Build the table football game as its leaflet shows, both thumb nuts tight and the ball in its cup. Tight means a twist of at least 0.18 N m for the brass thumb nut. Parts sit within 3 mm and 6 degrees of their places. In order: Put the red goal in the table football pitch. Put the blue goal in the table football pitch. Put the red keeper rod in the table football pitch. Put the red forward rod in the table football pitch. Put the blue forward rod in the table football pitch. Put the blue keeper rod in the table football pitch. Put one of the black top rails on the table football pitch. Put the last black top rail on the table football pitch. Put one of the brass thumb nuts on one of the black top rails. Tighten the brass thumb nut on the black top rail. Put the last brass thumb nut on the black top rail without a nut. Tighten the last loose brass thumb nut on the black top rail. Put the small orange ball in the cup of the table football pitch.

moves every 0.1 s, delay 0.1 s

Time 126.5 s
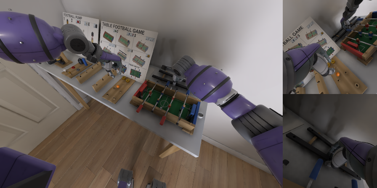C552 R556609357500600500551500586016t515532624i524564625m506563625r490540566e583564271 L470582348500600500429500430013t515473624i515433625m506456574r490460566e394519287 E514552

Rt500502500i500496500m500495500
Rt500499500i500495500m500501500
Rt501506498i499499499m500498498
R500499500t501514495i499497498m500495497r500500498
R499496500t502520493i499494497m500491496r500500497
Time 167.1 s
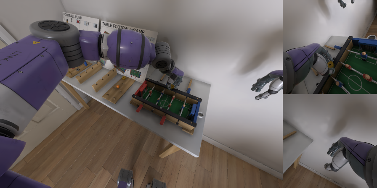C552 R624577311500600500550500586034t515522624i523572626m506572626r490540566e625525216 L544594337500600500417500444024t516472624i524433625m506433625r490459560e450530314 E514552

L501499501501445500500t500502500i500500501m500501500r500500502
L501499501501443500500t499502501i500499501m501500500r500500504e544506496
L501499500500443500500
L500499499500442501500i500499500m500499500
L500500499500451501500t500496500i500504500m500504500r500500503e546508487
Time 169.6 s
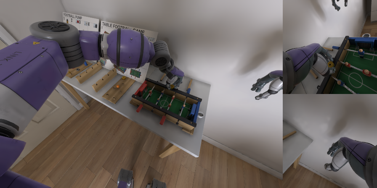C552 R624577311500600500550500586034t515522624i523572626m506572626r490540566e625525216 L544594337499600500411499454021t518471623i524436624m505434624r490460560e449531314 E514552

L501499500501447500500i500499500
L502500499501444499500m500501500
L501500499500442500500t498502501m501500501r500500502e546508495
L501500500500443500500i499499501m501499501r500500504
L500500500500444501500t497502501i499498501r500500504e552507488
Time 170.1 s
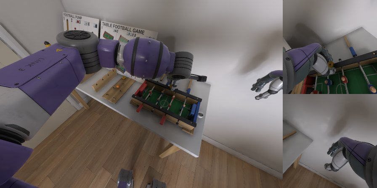C552 R624578311500600500550500586034t515522624i523572626m506572626r490540566e625525216 L544594337501600500483500401025t518473623i524434624m505433625r490460561e464535314 E514552

L500501499500454501500r500500503
L500501499500467501500r500500502
L499502499500482501500i500499500
L500501499500493501500r500500501
hold
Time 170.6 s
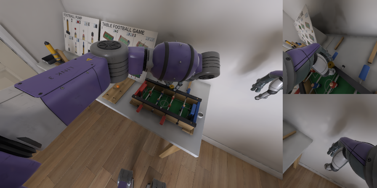C552 R624578311500600500550500586034t515522624i523572626m506572626r490540566e625525216 L544594337501600500552500414028t516475624i523432625m506432625r490460565e482539308 E514552

hold
L499499500t499498500i500501500m500501500
L499499500500502500500t499494500i500505500m500505500
L499499500500508500500
L499499500500518500500t500495500i500505500m500505500e484493507
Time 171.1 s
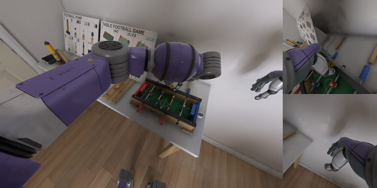C552 R624578311500600500550500586034t515522624i523572626m506572626r490540566e625525216 L544594337500600500552500415025t515473625i524433625m506433625r490460566e482539308 E514552

L500499500500534500500t501489497i499505498m500504498r500500499
L500500500500549500500t503476491i498512496m500510495r500500497
L500500500500556500500t503470488i498514495m500512494e451491511
L500500501499557500500t502474490i498512496m500511495r500500497
L501499501499557500500i498514496m500512495r500500497e456492504
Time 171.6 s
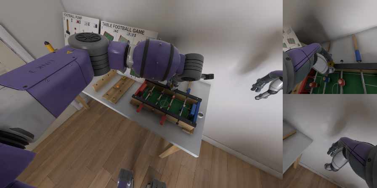C552 R624578311500600500550500586034t515522624i523572626m506572626r490540566e625525216 L544594337500600501489500401017t516468624i523436625m506437624r490460563e466535313 E514552

L501499501500556499500t501476491i498513496m499511496
L501499500500552499500t501477491i499512496m499510496r500500497e474490500
L501499500499544500500t501479493i499510497m500509497r500499497
L501499500499537500500t501487496i499506498m500506498r500500498
L501499500500531499500t501496499i499502499m500502499r500500501
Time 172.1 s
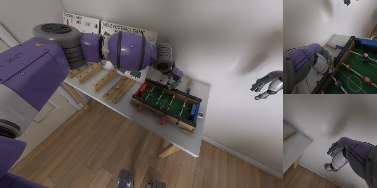C552 R624578311500600500550500586034t515522624i523572626m506572626r490540566e625525216 L544595337499600500413499451016t515469624i524437625m505437625r490459559e450531314 E514552

L501499500500521499500t501500500i499499500m500500499
L501500500500503499500t500501500i500498500m500499500r500500502e499498500
L500500499500486500500t500501500i500498500m500498500e500492501
L499501499500472501500t500501499i500497500m500497500
L499501500500463501500t500502499i500497500m500496500e504498500
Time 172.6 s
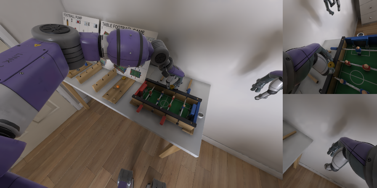C552 R624578311500600500550500586034t515522624i523572626m506572626r490540566e625525216 L544594337500600500405500470021t515472625i524435625m505436625r490459560e449531314 E514552

L500499500500457500500m500496500
L501499500501451499500t500502500m500498500
L501500500501446500500t500502500r500500503e534504499
L501500500501442500500m501500500r500500504
L501500500501442500500r500500504e549506494
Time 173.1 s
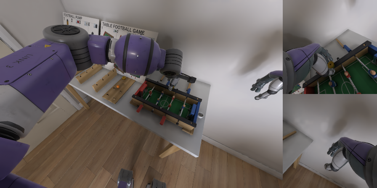C552 R624578311500600500550500586034t515522624i523572626m506572626r490540566e625525216 L544594337500600500455500411027t515474624i524432625m505432625r490459561e457532314 E514552

L501500500500443501500t500500501m501500501r500500503
L500499500500448501500t500497501i500503501m500503501
L500500499500462501500t500496500i500504500m500504500e535506488
L499501499500479501500t500494500i500505500m500505500
L499500500500500501500t501492498i499504499m500504499
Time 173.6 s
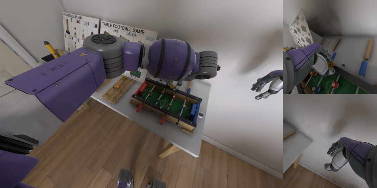C552 R624577311500600500550500586034t515522624i523572626m506572626r490540566e625525216 L544594337501600500544500410024t515473625i524434626m506434625r490460566e480536310 E514552

L499501500500520501500t502477493i498510497m499510496r500500498
L499501501500539501500t504464483i497517493m499517491r500500497e467492511
L500501501500551500500t503464483i498518493m499517492
L499500501500556500500t503466485i498517494r500500497e450491510
L499500501500558500500t502468486i498516495m500515494r500500497
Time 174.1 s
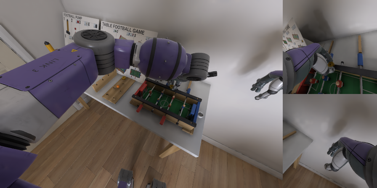C552 R624578311500600500550500586034t515522624i523572626m506572626r490540566e625525216 L544594337500600500504500400016t516469624i523438625m506437624r490459563e470534313 E514552

L499501501500557500500t502471487i498514495m500513494e456494503
L499501501499555500500t501475490i498511496m500510496r500500497
L500501501499548500500t500480493i498509497m500508497e479490500
L500501501500541499500t499485495i498507498m501506498r500499497
L500500501500535499500t500491498i499504499m501504499r500500499
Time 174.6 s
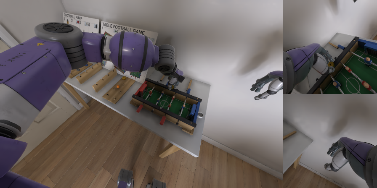C552 R624578311500600500550500586034t515522624i523572626m506572626r490540566e625525216 L544594337499600500419499442016t516469624i524437625m505437624r490459559e451530315 E514552

L500500501500529499500t500498500i500501500m500501500r500500501
L500501500500518499500t501500500i501500500m499500500
L500501500500500500500t500500499i501499500m499499500e500497500
L500501500500483500500t500501499i500498499m500498499e499492500
L500501500500470500500t500502500i500497500m500497500
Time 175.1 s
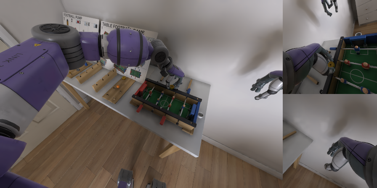C552 R624578311500600500550500586034t515522624i523572626m506572626r490540566e625525216 L544594337500600501403500476020t516471624i524436625m505436625r490459559e450531314 E514552

L500500500500463500500t500503500i500496500m500496500
L501499500500458500500m500498500
L501499500500451500500m500500499r500500501
L501500500500444499500t500501500m501500500r500501503
L501500500501443500500i499500500r500501505e544505496
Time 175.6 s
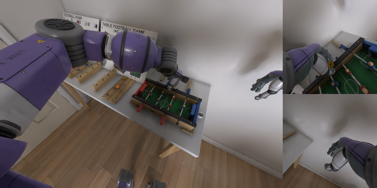C552 R624578311500600500550500586034t515522624i523572626m506572626r490540566e625525216 L544594337499600500440499420027t516474624i524432625m505432624r490459559e455530315 E514552

L501500500501443500500m501499501r500500505
L501500500500443501500t499501500e552507489
L500502499500449501500t499496500i500504500m500504500r500500502
L501501498500463501500
L500501498500482501500i500504500m500505500
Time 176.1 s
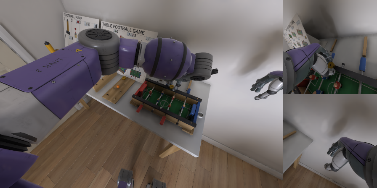C552 R624578311500600500550500586034t515522624i523572626m506572626r490540566e625525216 L544594338500600500535500406027t515475624i523433625m506432625r490460565e478534310 E514552

L499500499500502501500t501498500i500501500m500501500
L499500500500522500500t502483495i499507498m500507497r500499498
L500500500499540500500t503468487i498515495m499514493r500500497e464489512
L500500500499552500500t504460480i497519492m499518491
L499499500500558500500t503463481r500500497e450489510
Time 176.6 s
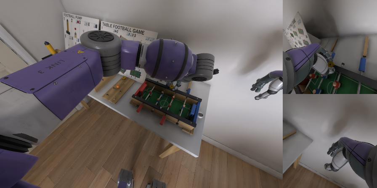C552 R624578311500600500550500586034t515522624i523572626m506572626r490540566e625525216 L544594337500600500522500402018t516470624i523437625m506436624r490459564e475533311 E514552

L499499500500559500500t503463482i497519493m500519492r500500497
L499500500500557500500t502465483i498518493m500518492e458494503
L499500500499553500500t502468486i498517494m499517493r500500497e469490501
L500500500499545500500t501472488i499514495m498515494
L500500500499541499500t501477491i499511496m498512495r500499497
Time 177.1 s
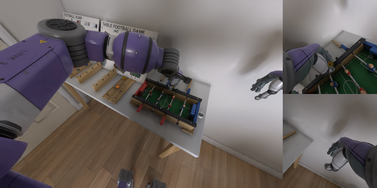C552 R624578311500600500550500586034t515522624i523572626m506572626r490540566e625525216 L544595337499600500429499430017t516468623i523438625m507436625r490460560e453529315 E514552

L500500501500536499500t500486495i499507498m500507497r500500499e494501500
L500500501500529499500t500497500i499501500m501501500r500500501
L501499501500517499500t500501500i499499500m501499500
L500500501500499499500i500498500m500498500
L500500500500483500500t500500499i500498500m500498500
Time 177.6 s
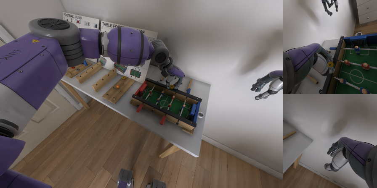C552 R624578311500600500550500586034t515522624i523572626m506572626r490540566e625525216 L544594337500600500402500479020t516471624i524437625m507436625r490459559e450529314 E514552

L500500500500471501500t500501499i500497500m500497500e500502500
L501501499500465500500t500502500i500497500m500497500e502519500
L501501501500459499500e507526499
L500500501500451500500t500503500i500499500m500499500r500500502
L500499500500446500500t500502500r500501504
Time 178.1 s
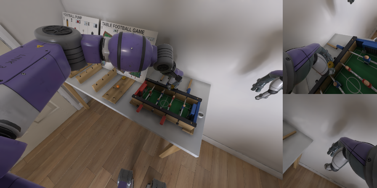C552 R624577311500600500550500586034t515522624i523572626m506572626r490540566e625525216 L544594337500600500425500434026t516473624i524433625m507432625r490459559e451534314 E514552

L501500500501444500500i500499500r500500505
L501500500501443501500r500500504e550503494
L500500500501443501500r500500503e554500490
L500499499501449501500
L500500499500461501500
